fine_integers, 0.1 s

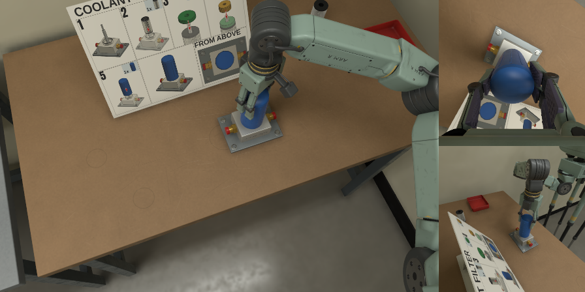R 670 271 146, 0 0 -100, -60 80 0, 58. Base. Camera 260 433 883, 38 -7 -92, -16 -99 1
66953,27139,14650,9905,-29795,37,5768,0,0,0

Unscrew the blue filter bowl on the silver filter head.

67050,27122,14650,9787,-29877,-85,7287,-19,17,1
